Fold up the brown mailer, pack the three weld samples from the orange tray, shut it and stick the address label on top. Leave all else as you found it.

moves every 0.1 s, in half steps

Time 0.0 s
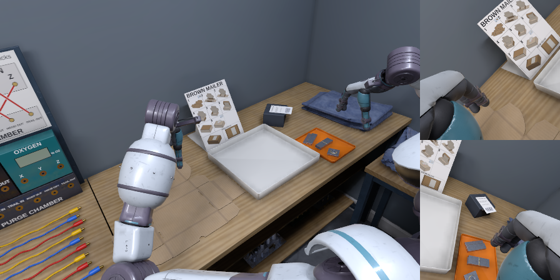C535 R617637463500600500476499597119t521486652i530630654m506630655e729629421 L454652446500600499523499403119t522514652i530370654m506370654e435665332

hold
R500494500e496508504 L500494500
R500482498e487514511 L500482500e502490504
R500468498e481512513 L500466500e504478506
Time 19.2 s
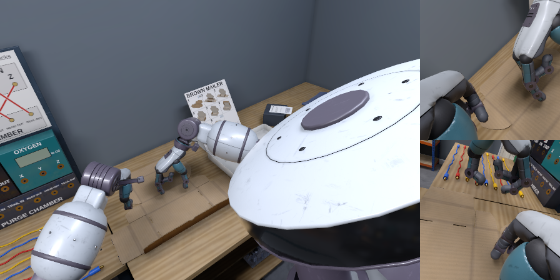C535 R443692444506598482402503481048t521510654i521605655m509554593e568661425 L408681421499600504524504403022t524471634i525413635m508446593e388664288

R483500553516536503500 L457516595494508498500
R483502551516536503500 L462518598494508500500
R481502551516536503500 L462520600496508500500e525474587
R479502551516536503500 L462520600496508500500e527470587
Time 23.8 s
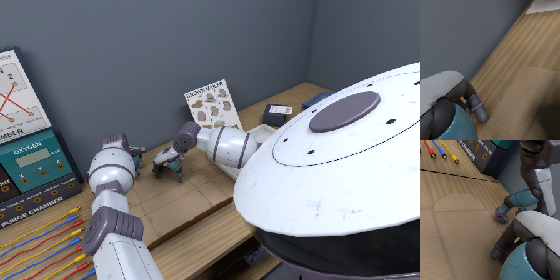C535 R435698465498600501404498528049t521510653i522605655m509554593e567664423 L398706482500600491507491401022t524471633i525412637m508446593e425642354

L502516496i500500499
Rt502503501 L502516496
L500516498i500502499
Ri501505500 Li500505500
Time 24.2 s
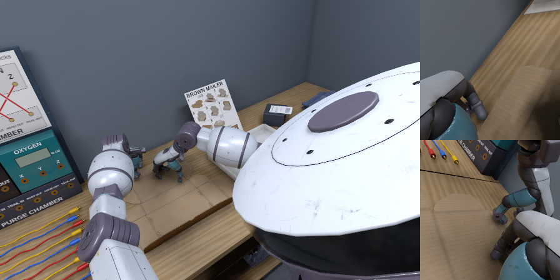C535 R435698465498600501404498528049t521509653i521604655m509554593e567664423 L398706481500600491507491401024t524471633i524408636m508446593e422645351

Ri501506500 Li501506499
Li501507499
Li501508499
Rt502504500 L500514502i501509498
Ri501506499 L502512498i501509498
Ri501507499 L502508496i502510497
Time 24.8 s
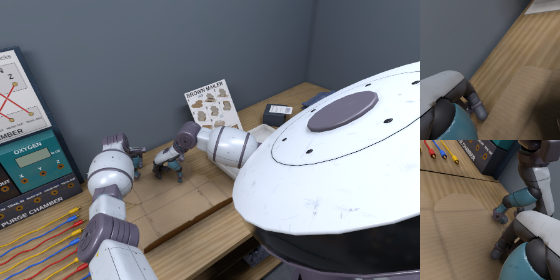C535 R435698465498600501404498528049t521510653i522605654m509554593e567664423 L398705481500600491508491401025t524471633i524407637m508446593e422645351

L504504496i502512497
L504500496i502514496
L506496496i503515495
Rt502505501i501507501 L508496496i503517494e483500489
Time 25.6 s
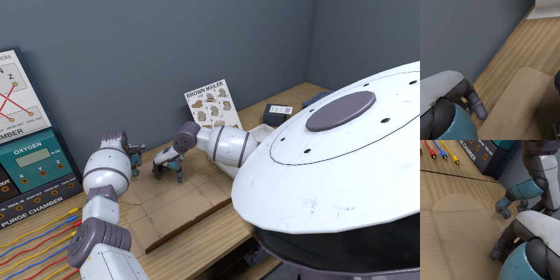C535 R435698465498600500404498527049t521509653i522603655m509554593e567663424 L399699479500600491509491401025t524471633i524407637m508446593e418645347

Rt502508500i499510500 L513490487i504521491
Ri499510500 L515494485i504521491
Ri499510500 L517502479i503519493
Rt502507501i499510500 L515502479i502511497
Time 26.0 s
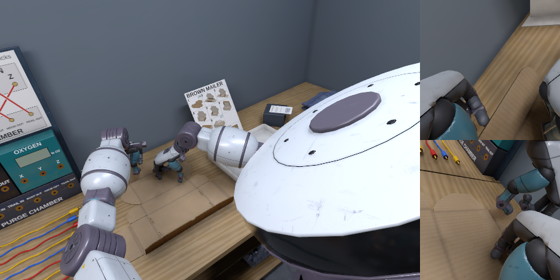C535 R435698464498600501404498527048t521511653i522606655m509554593e567663423 L402695475500600491507491401015t524471633i528425628m509446593e414647344

L511504477i500504500
L511504479i500500502
L511506479i499497503
Rt503506501i499510499 L509506483i499495503
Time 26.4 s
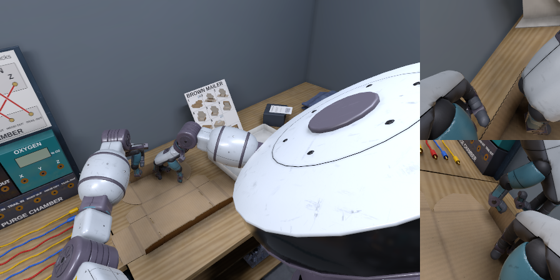C535 R435698464498600501404498527048t521511653i521605655m509554593e567663424 L405693470500600491507491401017t524471633i527422632m509446593e410650338

L504510494i499494503
Li499495502
Li499495502
Rt504506500 Li499497501
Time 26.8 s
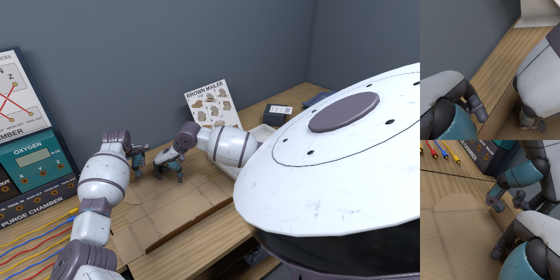C535 R435698464499600501404498527048t521511654i521605655m509554593e567663424 L406693469500600490507490401021t524471633i525414635m509446593e409651337

Li500498501
Li500499500
hold
hold
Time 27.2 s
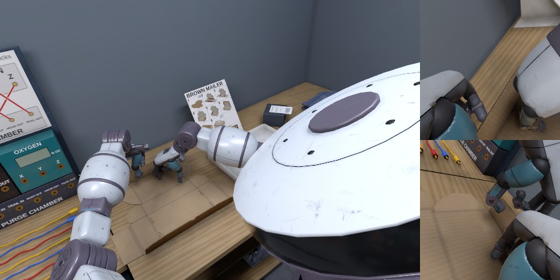C535 R435698464498600501404498527048t521511653i521605655m509554593e567663424 L406693469500600490507490401022t524471633i525412635m509446593e409651337

hold
Rt504505500 L493512510496500498500t500503500i500497500
L489514515494500498500t500507502i499493502
Ri500511499 L485516521492500498500t497509508i497489508
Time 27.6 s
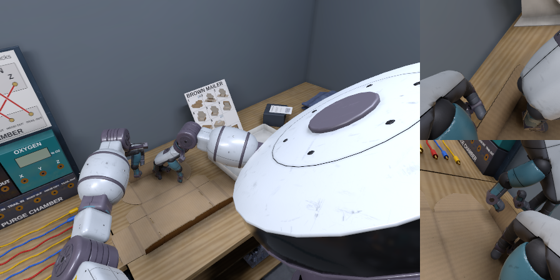C535 R435698464498600501404498527049t521510653i521605655m509554593e567663424 L405693469501599488507488401027t524474634i524408636m509446593e410650339

L483518523492498500500t496510513i497488513
Rt505506501 L481516523492498500500t498509515i497485517
R498556502 L483516521t502509512i499493513
R498526502i499510499 L485516521496500498500t502506506i500500505
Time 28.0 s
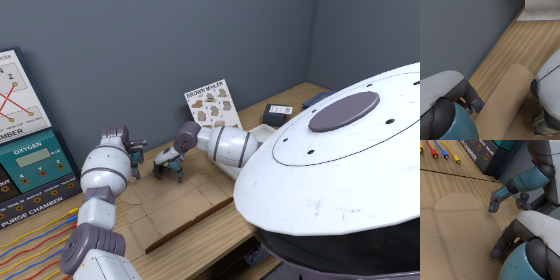C535 R436698464499600500404499527048t521512653i522606654m509554593e567663424 L403695472501599484508484402051t522488652i520389656m509446593e414646344

R502492502498504498500t504505501 L487514521t502503502i501506500
R524468495496510500500t504503500 L491510521
R553450483496516504500t501500500i500497500 L497506516
R582454471494522504500t497496500i500492501 L511500511t498500500i500500499
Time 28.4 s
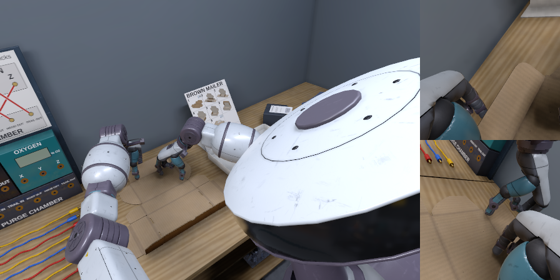C535 R440693463498600498406499533048t525515654i521614654m509554593e573662425 L400697476502598482508482402049t523489653i521395655m509446593e417643348

R596466466490524505500t496495500i500491501e600500494 L523494513
R598474468488526505500e604496490 L525500515500500502500
R596480470488526505500 L523508515
R594482469490526503500 L523510515
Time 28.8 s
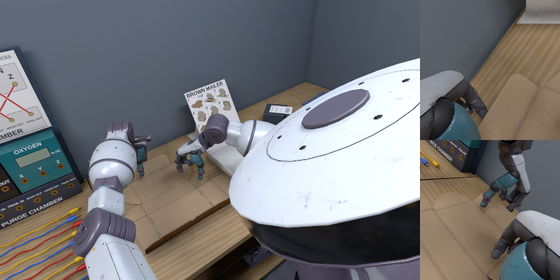C535 R463685456493599492415498552049t521511654i521606655m509554593e595662422 L406696480501598483508483402049t521489653i521395654m509446593e421642351

R596490468490524503500 L525510515
R596512470490520505500 L531506518498500500500
R597534474492518504500 L539504520496500500500
R595548477492518504500 L543506522494500500500
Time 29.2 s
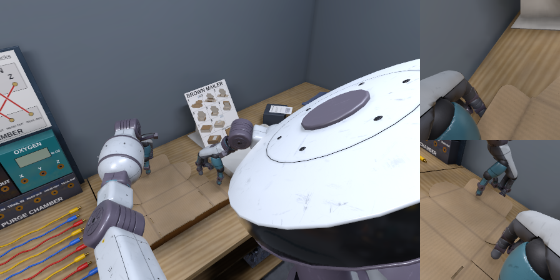C535 R480687450488599489422498563049t521511654i521606655m509554593e617661416 L412697483501598481508481402049t521489653i521395654m509446593e426640356

R591546479492518502500 L541506520492500500500
R571544482494514502500 L541502520492500498500e542464536
R547542487496508502500e555486475 L541500520494500498500e540458534
R524542493498504500500 L533502514494500500500e536466528
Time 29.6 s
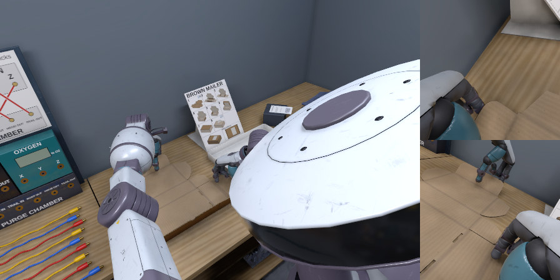C535 R496697447484598486430499571049t521511654i521606655m509554593e634659409 L421697488502597476508476403049t521489653i521395654m509446593e435633363

R508536500 L521502511e529478518
R500532498 L508504506498500500500e515490509
R498530498
R500532498
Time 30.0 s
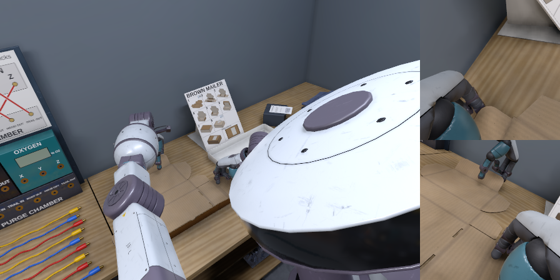C535 R496699447485598486430500571049t521510653i521606654m509554593e635659408 L423697488502597474508474404049t521489653i521395654m509446593e439630366

Ri501500500 L500504504
hold
hold
hold
Ri500499501
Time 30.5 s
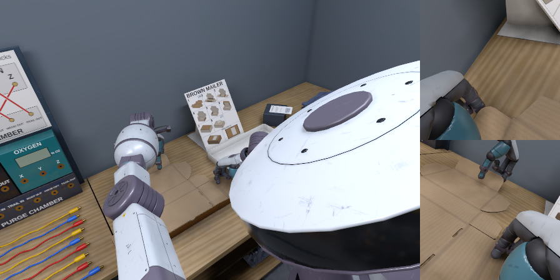C535 R496699447485598486430500571049t522510653i521606654m509554593e635659408 L424696488502597474508474404049t521489653i521395654m509446593e439630366

Rt499500500 L500506502
hold
Ri501499500 L500506502
hold
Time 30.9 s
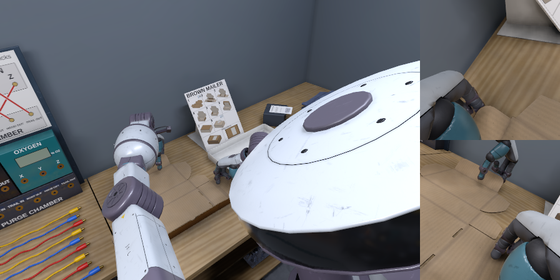C535 R496699447485598486430499571049t522510653i521606655m509554593e635659408 L424697488502597474508474404049t521489653i521395654m509446593e438631365

hold
Rt499501500
L500500502
L502494500
L504486494e471498486
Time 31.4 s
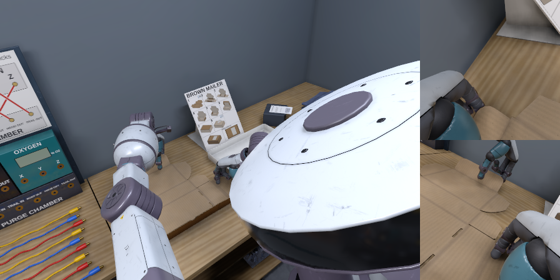C535 R496699447485598486430499571049t522510653i522606655m509554593e635659408 L424696488502597474508474404049t521489653i521395654m509446593e437631365

L507478490e461496480
Rt498501500 L509468485e457496478
L513456481
L517436479
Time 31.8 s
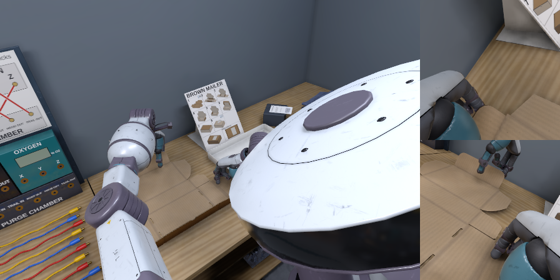C535 R496699447485598486430499571049t522510653i522606655m509554593e635659408 L426689484501597475508475404050t521489653i521394654m509446593e428631360

Rt498502501 L520416473
L524408465
L530408456i501502501
L535414450e454478473
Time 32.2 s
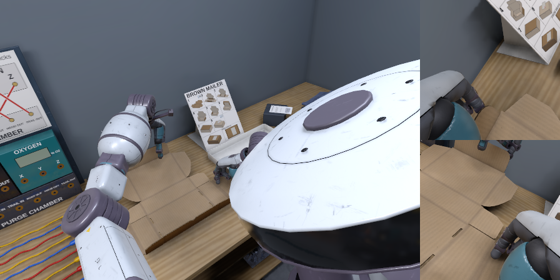C535 R496699447485598486430500571049t522510653i522606655m509554593e635659408 L432670476501597475508475403050t521489653i521392654m509446593e418628354

Ri500499500 L539420446i501504501e456478472
L543426439i501504500e460482472
L544434433496502498500i501504500
Ri500499501 L548440429498504498500i501504500
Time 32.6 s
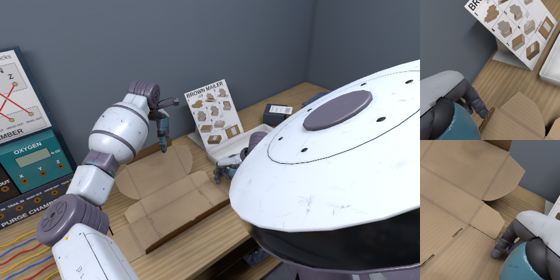C535 R496699447485598486430500571049t521510653i521606654m509554593e635659408 L441653463501597476508476403049t521489653i521394655m509446593e408625347

Rt498502500 L552450423498504498500
L553462419496506498500
Rt499501500 L555472415496508498500e470502470
Rt500504500i501496500m500500499 L557486415498510498500e472508470
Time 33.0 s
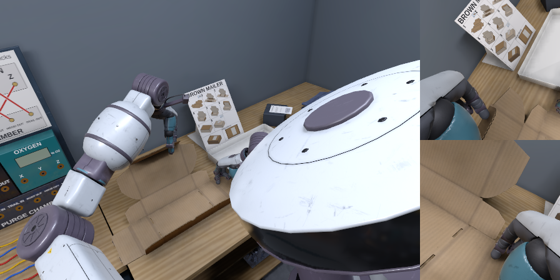C535 R496699447485598486430499571049t521511653i521606655m509554593e635659408 L453644445500597476504476403049t521489653i522395655m509446593e402625340

Rt500509500i501491500m500500496 L557498413498510498500e474516467
Rt500513499i501487499 L557508413498510498500
Rt500512500i501488500m500500496 L557518413496510498500i500502499
Rt500509500i501492500m500500496 L555528415496510498500
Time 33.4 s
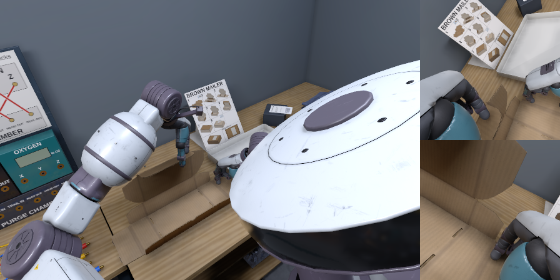C535 R496699447485598486430499571047t522511653i521603655m509554589e635659408 L463643429499598478498478402049t521489653i522396655m509446593e397630333

Rt500506500i500497500m500500496 L555538417498510498500
Rt500504500i500498500m500500496 L550546423498508498500i499500500e488534473
Rt500503500i500499500m500500497 L542552435498508498500e493532474
Ri500501500 L537554446498508498500i500499501
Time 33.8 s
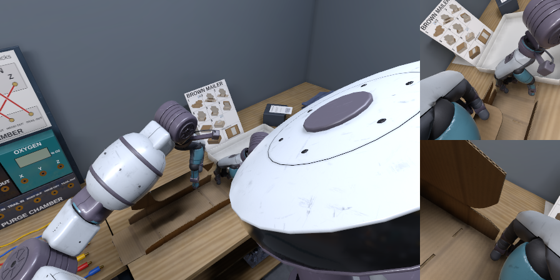C535 R496699447485598486430499571047t521511653i521602655m509554584e635659408 L476651409497598479491479403048t521489653i521396654m509446593e394637327

Rt500502500m500500501 L533556452498506498500
Rm500500503 L530556456498506498500i500498500
Rt500501500i500501500m500500504 L526552462498506498500i500498500
Rm500500504 L520550471498506500500i500498500
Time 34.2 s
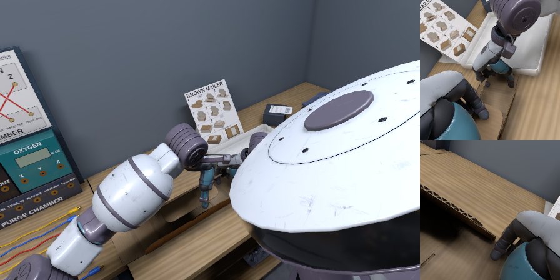C535 R496699447485598486430499571047t522511653i522603654m509554586e635659408 L482661400497598480487479403049t521489653i521396655m509446593e394645322

Ri500502500 L517548477498504500500
Rm500500502 L513542481
Rm500500502 L507530490500502498500i500498500
L504520496i500498500
